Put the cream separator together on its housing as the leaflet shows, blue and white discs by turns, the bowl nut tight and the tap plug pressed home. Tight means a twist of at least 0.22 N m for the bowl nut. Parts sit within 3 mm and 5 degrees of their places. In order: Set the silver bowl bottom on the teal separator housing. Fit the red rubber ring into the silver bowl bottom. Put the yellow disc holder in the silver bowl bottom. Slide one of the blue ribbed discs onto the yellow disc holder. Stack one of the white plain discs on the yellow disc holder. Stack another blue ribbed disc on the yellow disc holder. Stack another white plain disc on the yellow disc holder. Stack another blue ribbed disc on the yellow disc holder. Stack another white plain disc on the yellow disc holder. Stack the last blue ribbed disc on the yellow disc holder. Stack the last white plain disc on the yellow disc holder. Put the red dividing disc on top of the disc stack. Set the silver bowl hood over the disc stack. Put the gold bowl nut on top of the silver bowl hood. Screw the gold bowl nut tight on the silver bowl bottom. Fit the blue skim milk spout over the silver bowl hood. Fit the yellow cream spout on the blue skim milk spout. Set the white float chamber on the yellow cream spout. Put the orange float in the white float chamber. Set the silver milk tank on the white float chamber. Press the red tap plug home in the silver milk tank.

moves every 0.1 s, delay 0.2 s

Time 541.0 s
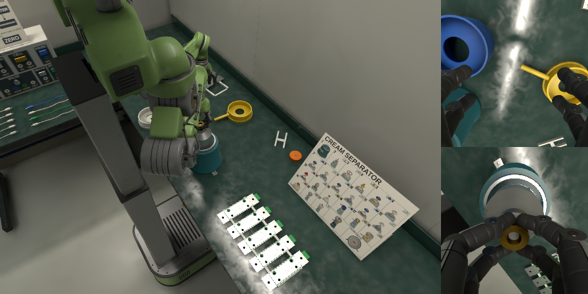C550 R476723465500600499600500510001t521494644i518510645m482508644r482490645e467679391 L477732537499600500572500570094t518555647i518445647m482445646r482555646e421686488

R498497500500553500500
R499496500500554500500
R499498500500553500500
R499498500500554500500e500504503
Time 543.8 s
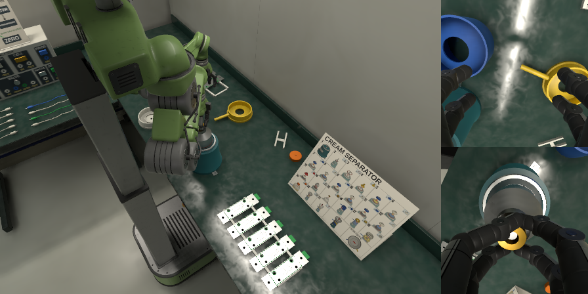C550 R477724465500600500542500591000t521503640i518508645m482505644r482489646e468686393 L477732537499600500572500570094t518555647i518445647m482445646r482555646e421686487

R499497499500530500500
R499497500501512500500
hold
hold
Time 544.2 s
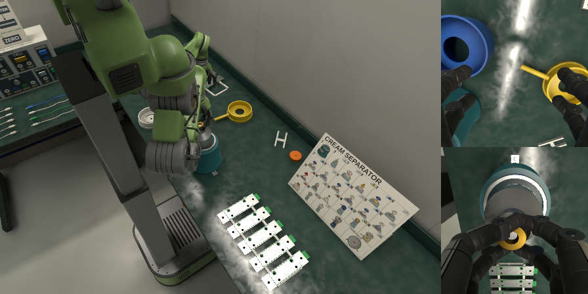C550 R477724465500600500584500555000t521503640i518508645m482505643r482489646e468688394 L477732537499600500572500570094t518555647i518445647m482445646r482555646e421686487

Rt498510493i500468479m500472481r500537476
Rt499499499i500481489m500485491r500524487
Rt499479505i500506499m500510501r500497498
Rt498468507i500523502m500526503r500480501
Rt498469507i500527502m500530503r500478500
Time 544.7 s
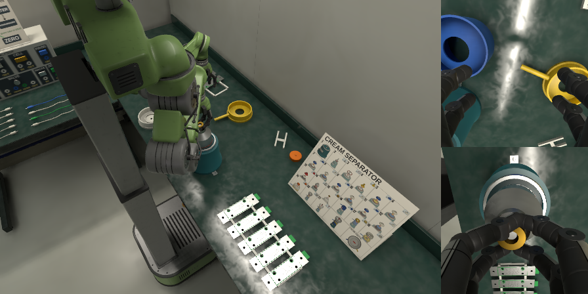C550 R477724465500600500584500554000t521501640i518508645m482505643r482488646e468688394 L477732537499600500572500570094t518555647i518445647m482445646r482555646e421686487

Rt498467504m500521502r500480500
Rt498486501i500508501m500508501r500491500
R499501498t499498500r500499500
Ri500499500r500502500
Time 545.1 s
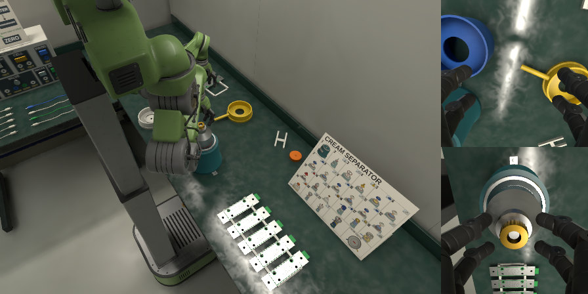C550 R476723465500600500584500554053t519465647i518533646m482533646r482465646e468688394 L476732537499600500572500570094t518555647i518445647m482445646r482555646e421686487

R500500499
Rt500502500
Rr500501500
hold
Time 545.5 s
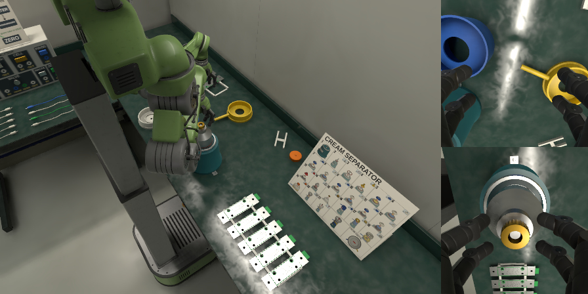C550 R476723465500600500584500554051t519466647i518533647m482533647r482466646e468688393 L476732537499600500572500570094t518555647i518445647m482445646r482555646e421686487

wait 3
R500500499
R500501499
hold
hold
R499499499500496500500
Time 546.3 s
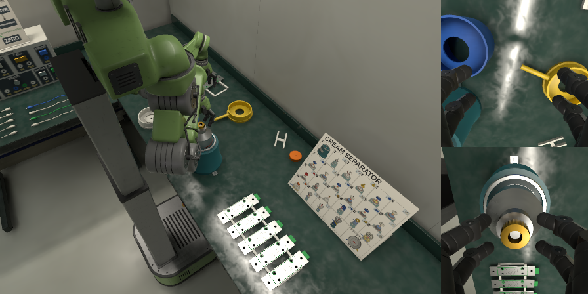C550 R477723465500600500584500554050t519467647i518533647m482533647r482467646e468688393 L476732537499600500572500570094t518555647i518445647m482445646r482555646e421686487

R499499499500478500500
R499499499500458500500
R500499499500448499500
R500499499500446500500
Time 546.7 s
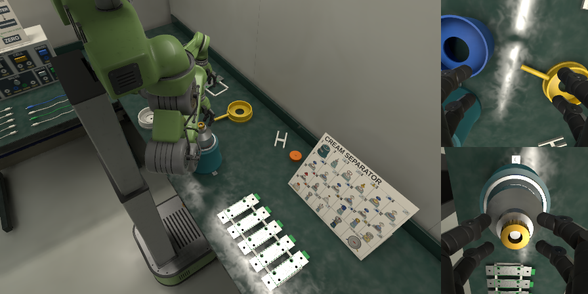C550 R476723465500600500577500564050t519467647i518533647m482533647r482467646e468688393 L476732537499600500572500570094t518555647i518445647m482445646r482555646e421686487

R500500499500445500500
R500500499500445500500
R500500500500446500500
R499499500500446500500e500496499
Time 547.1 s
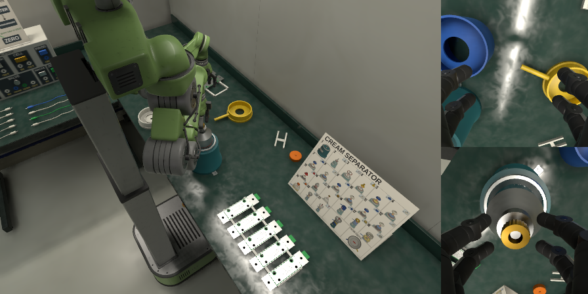C550 R477723465500600500511500599050t519467647i518533647m482533647r482467646e467684392 L476732537499600500572500570094t518555647i518445647m482445646r482555646e421686487

R499500499501446500500e500501499
R499500499501446500500e500501499
R500499499500446500500e500501501
R500499499500445500500
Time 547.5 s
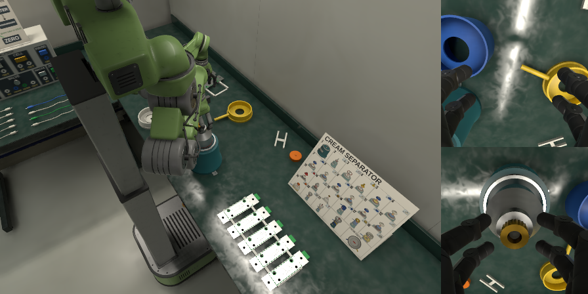C550 R477723465500600500437500578050t519467647i518533647m482533647r482467646e467682391 L476732537499600500572500570094t518555647i518445647m482445646r482555646e421686487

R500499500500445500500e500499501
R499499500500445500500e500501501
R499499500500446500500e500502501
R499500499500446500500e500501500
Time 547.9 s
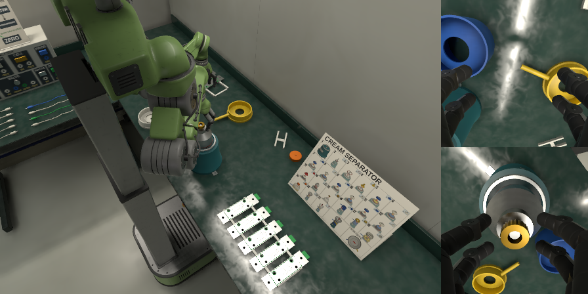C550 R477723465499600500401499511050t519467647i518533647m482533647r482467646e467681391 L476732537499600500572500570094t518555647i518445647m482445646r482555646e421686487

R499500499500445500500
R499500499500445500500e500499499
R499500499501445500500e500502500
R500499499501446500500e500504500 Le499497499
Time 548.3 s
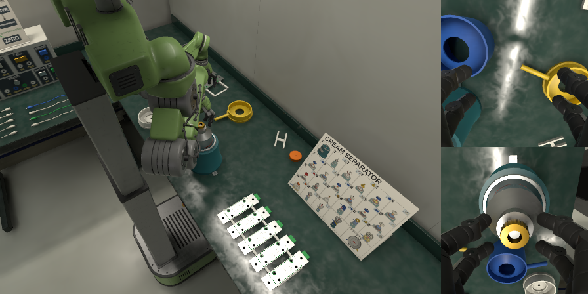C550 R477723465499600500422499438050t519467647i518533647m482533647r482467646e467681392 L476732537499600500572500570094t518555647i518445647m482445646r482555646e421686488

R500499499500446500500e500501500
R499500500500446499500
R499500500501445500500e500500500
R499499499500445500500e500502500
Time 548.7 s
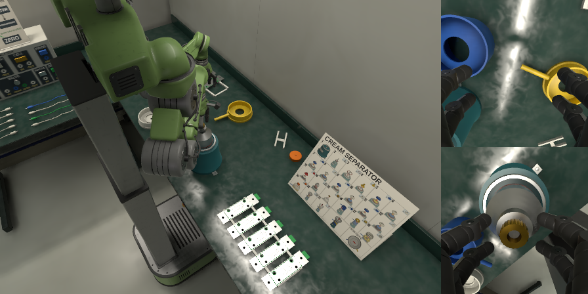C550 R477723465499600499488499401050t519467647i518533647m482533647r482467646e467682392 L477732537499600500572500570094t518555647i518445647m482445646r482555646e421686487

R500499499500445500500e500502500
R499499498500448500500e500499499
R498500497500459500500
R497500496500472500500e500500496
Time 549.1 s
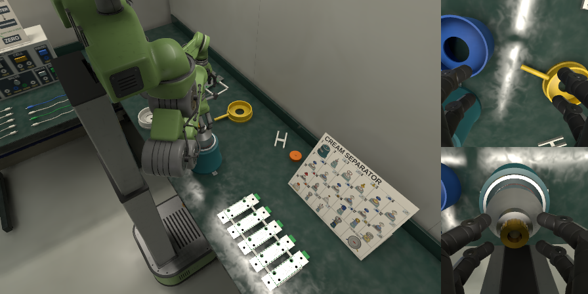C550 R477723465500600499562500422050t519467647i518533647m482533647r482467646e467682392 L476732537499600500572500570094t518555647i518445647m482445646r482555646e421686487

R497499494500479500500
R498499494501481500500e499503495
R499499494500481500500
R500500493500481500500
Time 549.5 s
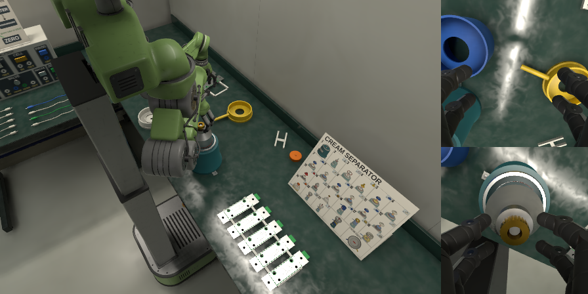C550 R476723463500600500591500458050t519467647i518533647m482533647r482467646e467681390 L476732537499600500572500570094t518555647i518445647m482445646r482555646e421686488

R501499493500481500500
R501500494500483500500
R501500496500489500500e499501498
R500500498 Le499497499
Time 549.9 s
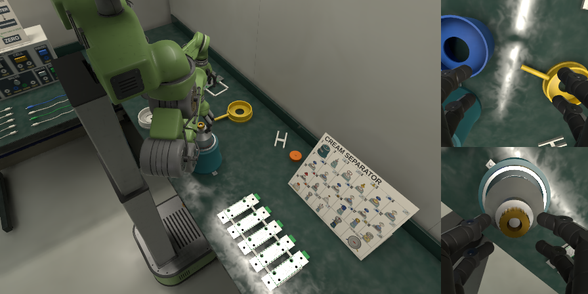C550 R476723461500600500599500485050t519467647i518533647m482533647r482467646e467681387 L476732537499600500572500570094t518555647i518445647m482445646r482555646e421687488

hold
hold
hold
hold
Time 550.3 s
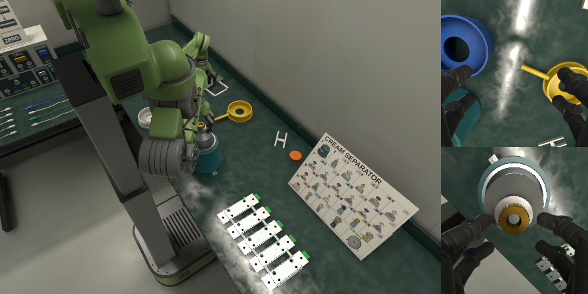C550 R477723460500600500600500495050t519467647i518533647m482533647r482467646e467681386 L476732537499600500571500570094t518555647i518445647m482445646r482555646e421686487

Rt500505500i500495500m500494500r500505500
hold
Rt500506500i500495500m500494500r500505500
Rt500506500i500495500m500494500r500505500
Rt500506500i500495500m500494500r500505500
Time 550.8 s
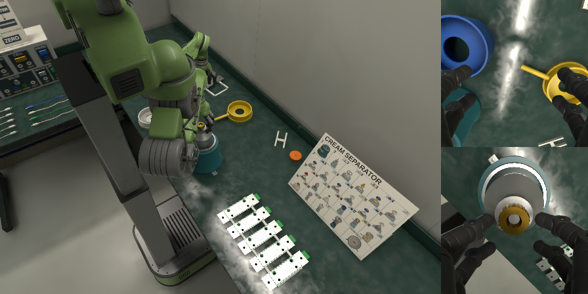C550 R476723460500600500600500495043t519471647i518530647m482529647r482470646e467681386 L476732537499600501572500570094t518555647i518445647m482445646r482555646e421686487

Rt500506500i500495500m500494500r500505500
Rt500506500i500495500m500494500r500505500
Rt500500499i500498500m500494499r500505500
Ri500500499m500494499r500505500
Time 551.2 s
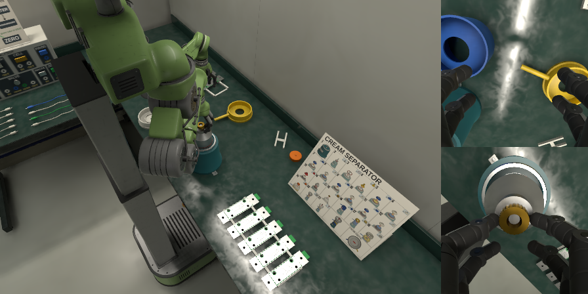C550 R476723460500600500600500495031t519477647i518524647m482523647r482476646e467681386 L476732537499600501572500570094t518555647i518445647m482445646r482555646e421686487

Rt500500499m500494499r500505500
Rm500495500r500505500
Rt499500500m500496500r500505500
Ri500501500m500496500r500505500
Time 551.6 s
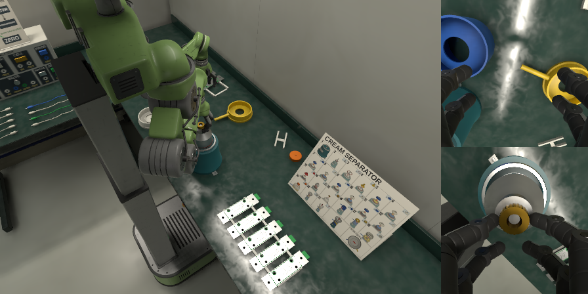C550 R476723460500600500600500495032t519477647i518524646m482516646r482481646e467681386 L476732537499600501572500570094t518555647i518445647m482445646r482555646e421686487

Rm500496500r500505500
R500501499t501500500m500496500r500505500
R500502499500502500500m500496500r500505500e500505501
R499501499500505500500m500495500r500505500
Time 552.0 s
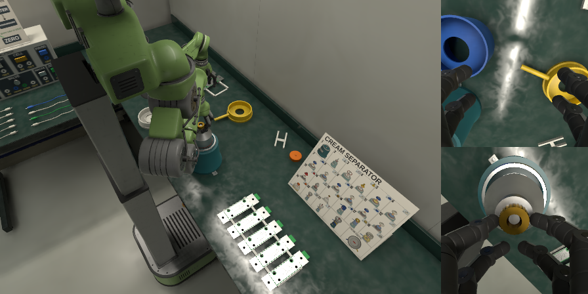C550 R476723460500600500600500495033t518476647i518525646m482511646r482487647e467681387 L476732537499600501572500570094t518555647i518445647m482445646r482555646e421686487

R498500500500510500500r500505500
R497499500500514500500t500501499i500499500m500499499r500501499
R497500500500517500500t500512496i500484495m500486492r500515492
R497500500500518500500t500522491i500470487m500472482r500528482
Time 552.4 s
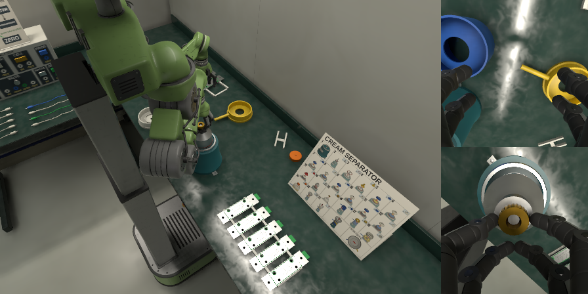C550 R476723460500600500599500487033t519476647i518525646m482506647r482492647e467682387 L476732537499600501572500570094t518555647i518445647m482445646r482555646e421686487

R496500500500519500500t500528487i500463481m500465475r500535475
R496500500500518500500i500464482
R496500501500518500500
R496500501500518500500
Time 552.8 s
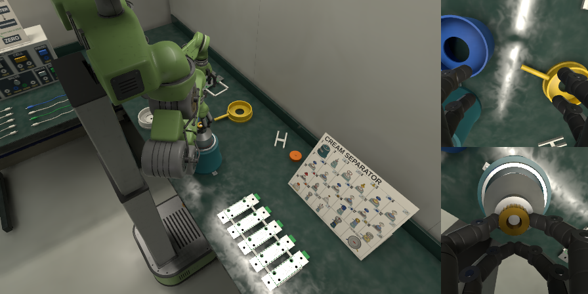C550 R475724460500600500593500463027t519479646i518522645m482504645r482495645e467684387 L476732537499600500572500570094t518555647i518445647m482445646r482555646e421686487

R497500501500518500500t500526488
R497500501500518500500
R497500501500516500500
R498500501500513500500
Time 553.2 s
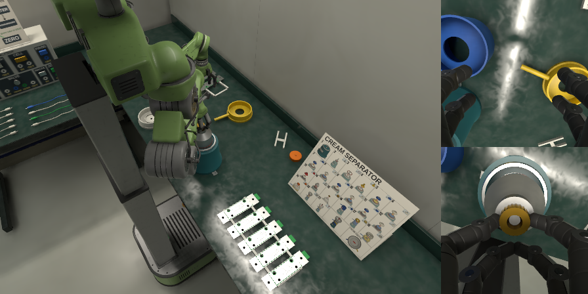C550 R474724461500600500580500440027t519479645i518522645m482504645r482495645e467686388 L477732537499600500572500570094t518555647i518445647m482445646r482555646e421686488

R499500500500508500500
hold
hold
R499500499500500500500t500520492i500472488m500474484r500527484
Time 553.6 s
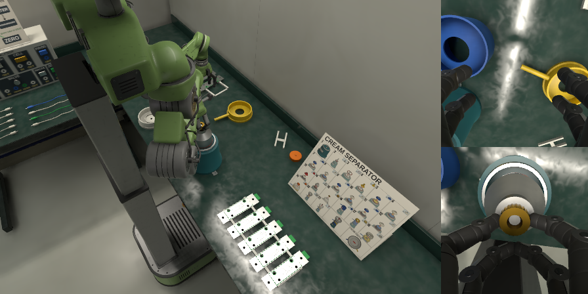C550 R473724462500600500568500426027t519479645i518522645m482504645r482495645e468687389 L476732537499600500572500570094t518555647i518445647m482445646r482555646e421686487

Rt500507498i500490497m500490496r500510496
Rt500499500i500500501m500501500r500499500
Rt500499500i500501500
Rt500499500i500501500m500501500r500499500
Rt500498499i500502499m500501499r500499499
Rt500494500i500505500m500507500r500493500
Rt500487501i500512501m500519501r500481501
Rt500485501i500515501m500527501r500474501
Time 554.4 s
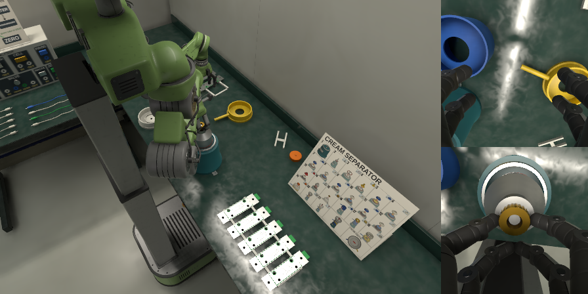C550 R473724461500600500567500426033t519476646i518525646m482507645r482492646e468687389 L476732537499600500572500570094t518555647i518445647m482445646r482555646e421686488

Rt500491501i500510501m500522501
Rt500497500i500504500
Rt500502500i500499500
Ri500497500r500498500
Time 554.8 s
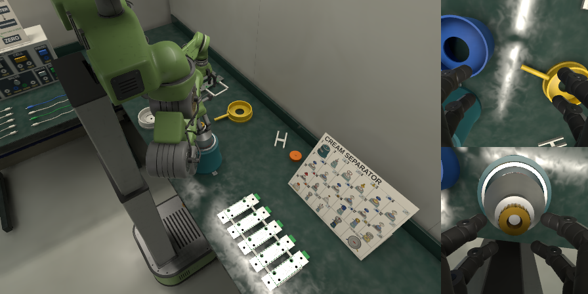C550 R473724461500600500567500426061t519462646i518538647m482530646r482469647e468687389 L476732537499600500572500570094t518555647i518445647m482445646r482555646e421686488

R500498499m500501500
Rm500501500
R499498499
hold
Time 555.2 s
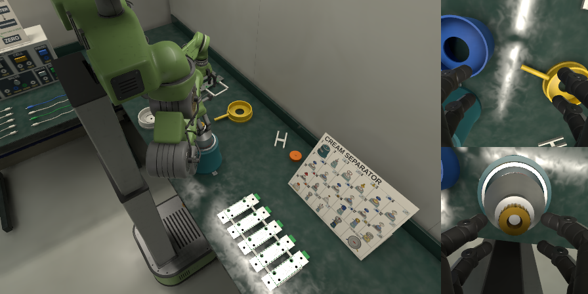C550 R473724461500600500567500426058t519463647i518537647m482535647r482464646e468687389 L476732537499600500572500570094t518555647i518445647m482445646r482555646e421686487

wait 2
R500500500
R501500501 B499500500
R501500501 B498499500
R502500502 B496499500
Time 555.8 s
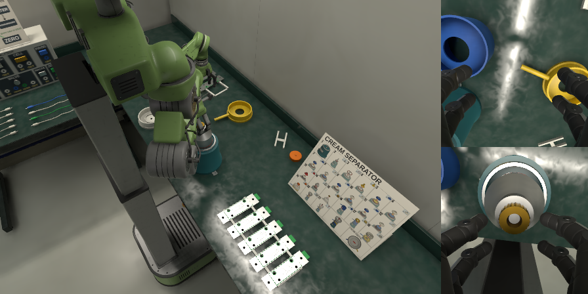C550 R473723462500600500567500426057t519463647i518536647m482536647r482464646e468687389 L476732537499600500572500570094t518555647i518445647m482445646r482555646e421686488

R503499502 B495499500
R504499503 B493499500
R504499505 B492499500
R505500506 B491498500
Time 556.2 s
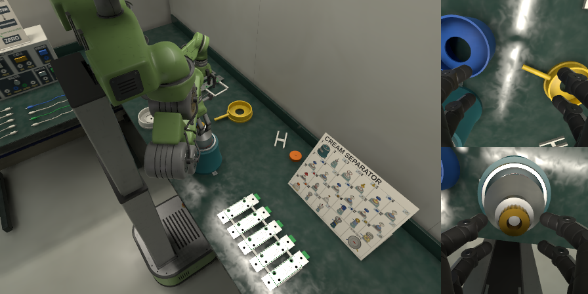C550 R473723462500600500567500426057t519463647i518536647m482536647r482464646e467687390 L476732536499600500572500570094t518555647i518445647m482445646r482555646e420686486

R506500506 B491498500
R508499507 B489498500
R509499507 B488498500
R508500508 B487497500
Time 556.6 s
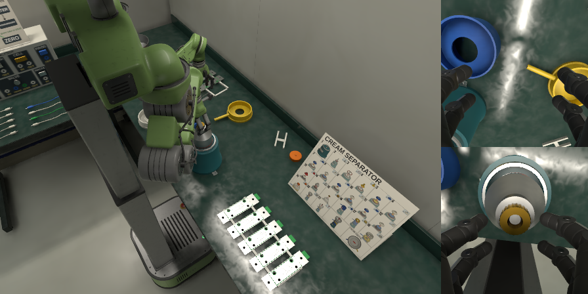C550 R473723462500600500567500426057t519463647i518536647m482536647r482464646e464686390 L473732534499600500572500570094t518555647i518445647m482445646r482555646e417686484

R509499509 B487497500
R510499509 B486497500
R510499510 B485497500
R511500511 B484497500
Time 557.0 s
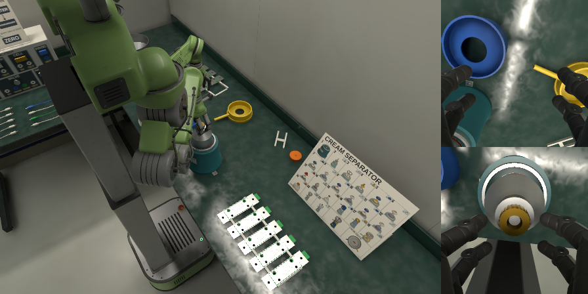C550 R473723462500600499567500426057t519463647i518536647m482536647r482464646e461686390 L469732530499600500572500570094t518555647i518445647m482445646r482555646e413686480

R511500511 B483497500
R511499510 B483497500
R511499511 B483497500
R512499511 B483496500
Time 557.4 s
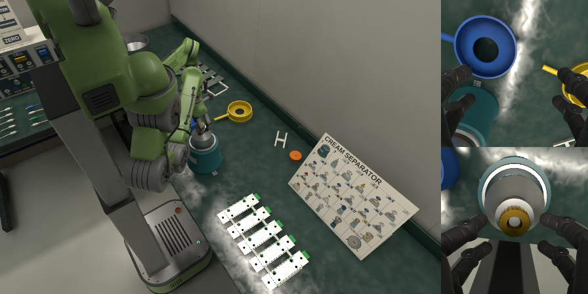C550 R474723462500600499567500426057t519463647i518536647m482536647r482464646e457686391 L465732526499600500572500570094t518555647i518445647m482445646r482555646e409686476

R513500512 B482496500
R513499511 B482496500
R512499511 B483497500
R511499511 B483497500
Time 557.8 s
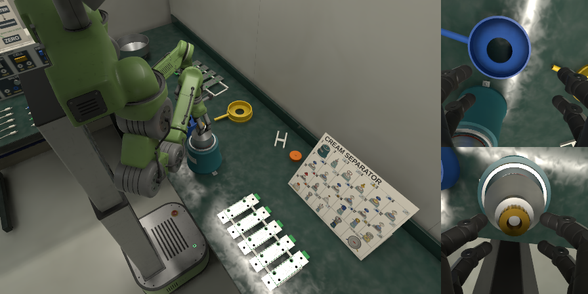C550 R473723462500600499567500426057t519463647i518536647m482536647r482464646e454685392 L459732520499600500572500570094t518555647i518445647m482445646r482555646e404686470

R511499511 B483497500
R511499511 B483496500
R511499511 B484496500
R511500510 B484497500
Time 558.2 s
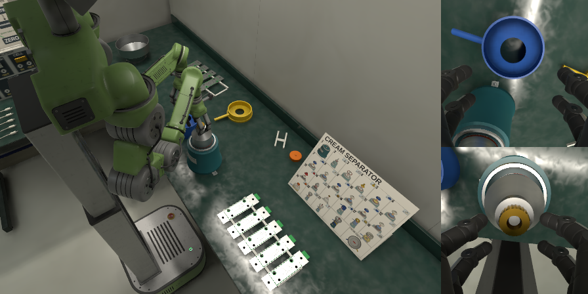C550 R473723462500600499567500426057t519463647i518536647m482536647r482464646e451685392 L454732515499600500572500570094t518555647i518445647m482445646r482555646e398686465

R511500509 B485497500
R510499509 B486497500
R509499509 B487497500
R509499508 B487498500
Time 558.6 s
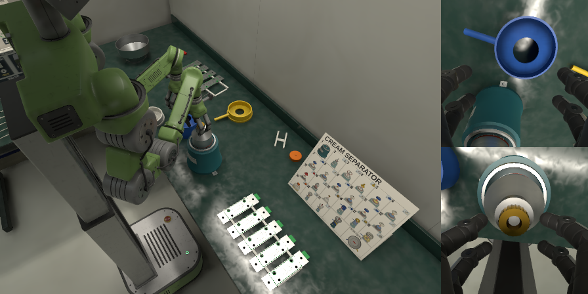C550 R473723462500600499567500426057t519463647i518536647m482536647r482464646e449684393 L449732510499600501572500570094t518555647i518445647m482445646r482555646e394686460

R508499507 B488498500
R507499506 B489498500
R506500506 B490498500
R506499505 B491498500
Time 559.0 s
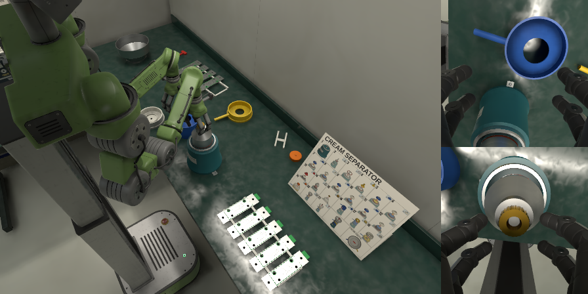C550 R474723462500600499567500426057t519463647i518536647m482536647r482464646e447683393 L446732507499600500572500570094t518555647i518445647m482445646r482555646e390686457

R505499504 B493498500
R504500503 B494499500
R504500503 B495499500
R502499502 B496499500
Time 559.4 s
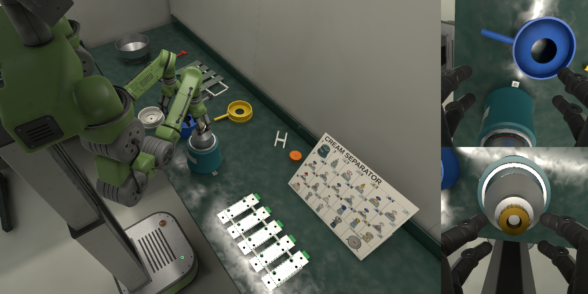C550 R473723462500600499567500426057t519463647i518536647m482536647r482464646e446683393 L443732504499600500572500570094t518555647i518445647m482445646r482555646e387686454

R501499501 B497500500
hold
hold
R499499499
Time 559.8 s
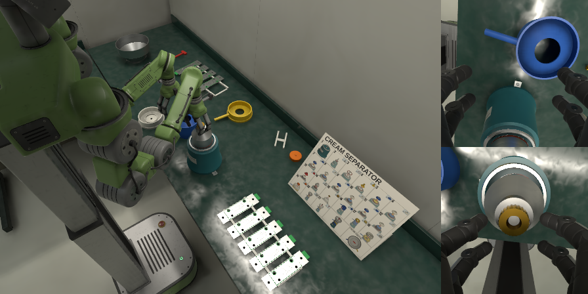C550 R473723462500600500567500426057t519463647i518536647m482536647r482464646e445683393 L442732503499600500572500570094t518555647i518445647m482445646r482555646e386686453

hold
hold
hold
L498499496502502500500
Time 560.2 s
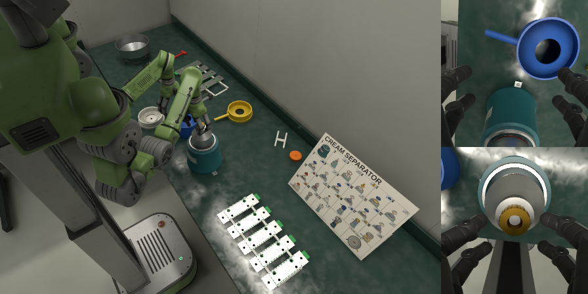C550 R473723462500600500567500426057t519463647i518536647m482536647r482464646e445683393 L441732503499600500572500570094t518555647i518445647m482445646r482555646e386686453

L496500494504504499500t500505500i500494500m500495500r500506500
L495500490507507498500t500512500i500489500m500489500r500511500
L494501488510509498500i500487500m500487500r500513500
L493501486512511498500t500508500
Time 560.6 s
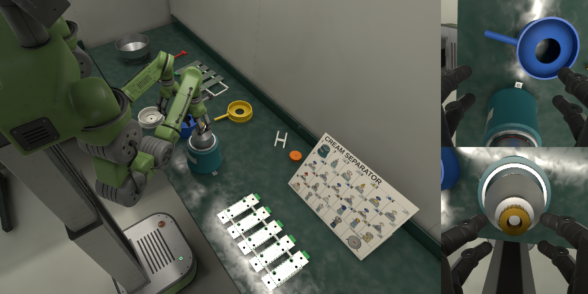C550 R473723462500600500567500426057t519463647i518536647m482536647r482464646e445683393 L441732502500600503573498568097t518556647i518444647m482444646r482556646e384687451

L492501485513511498500t500504500
L492501484514512498500t500502500
L492502484514512498500e467512485
L491503484513512497500
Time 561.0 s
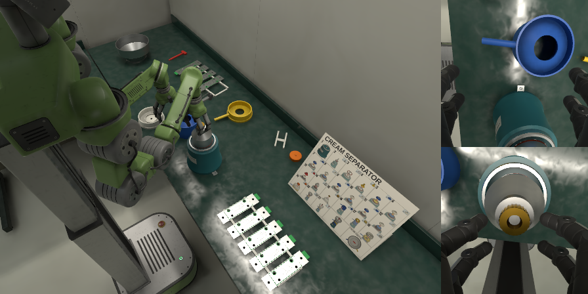C550 R473723462500600500567500426057t519463647i518536647m482536647r482464646e445683393 L439733497504598519582486555122t518569647i518431647m482431646r482569646e374690443

L490503485513512497500e464512491
Re500496500 L491501485513513498500
L491502484513513498500
L492501484513512498500
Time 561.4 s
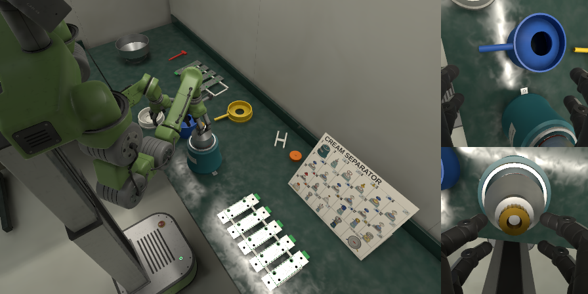C550 R473723462500600500567500426057t519463647i518536647m482536647r482464646e445684394 L435733491513592536589473536123t518570647i518431647m482431646r482569646e359694438

L492502485514512498500
L493502485514512497500
L493503485513513497500
L495503485513513498500
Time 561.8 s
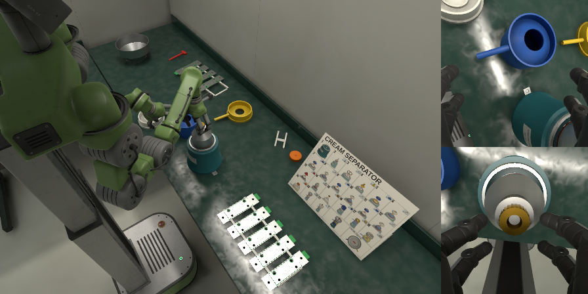C550 R473723462500600500567500426057t519463647i518536647m482536647r482464646e445683394 L432734486523583550593467513123t518570647i518431647m482431646r482569646e344692439

L496503486513512498500
L497503486514512497500
L498503485514512497500
L500503483514512498500
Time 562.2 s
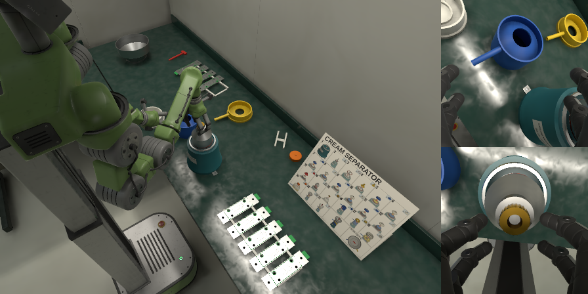C550 R473723462500600500567500426057t519463647i518536647m482536647r482464646e445683394 L431735480536572560592463490123t518570647i518431647m482431646r482569646e332691452

L502504482513512498500
L504504482513513498500
L506504482513513498500
L508503481514512498500
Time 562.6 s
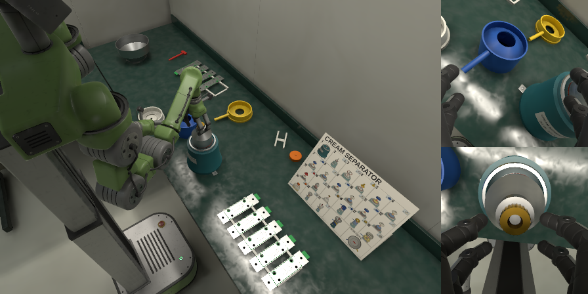C550 R473723462500600500567500426057t519463647i518536647m482536647r482464646e445683393 L431736474549558565587464467123t518570647i518431647m482431646r482569646e335690473

L510503480514512497500
L511503481514512497500
L512504483513512498500
L512504483513512498500
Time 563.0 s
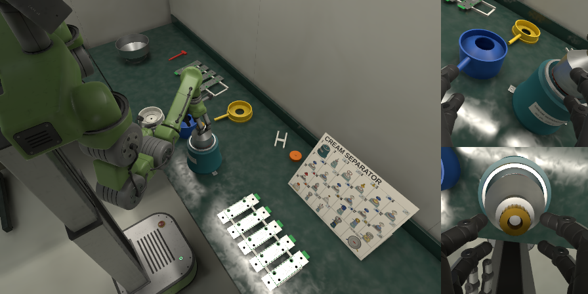C550 R473723462500600500567500426057t519463647i518536647m482536647r482464646e445683393 L434737467563543565578470445123t518570647i518431647m482431646r482569646e348692484

L512504483513513498500
L512503484513513498500
L512503487513512498500
L515502489512511498500
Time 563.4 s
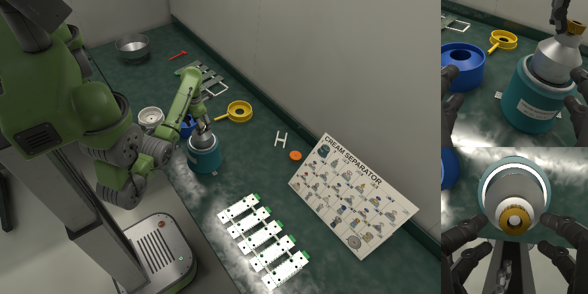C550 R473723462500600500567500426057t519463647i518536647m482536647r482464646e445683394 L440738460575529560566480427123t518570647i518431647m482431646r482569646e355696484

L518502491510509498500
L521503494509508498500
L524503497508508498500
L522502499506507499500
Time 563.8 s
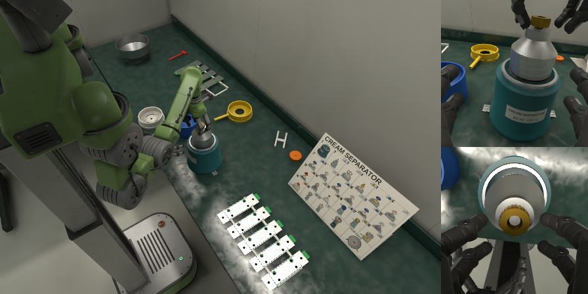C550 R473723462500600500567500426057t519463647i518536647m482536647r482464646e445683394 L447739456584517552553492416123t518570647i518431647m482431646r482569646e355698481

L517501499505506500500
L509501499
hold
hold
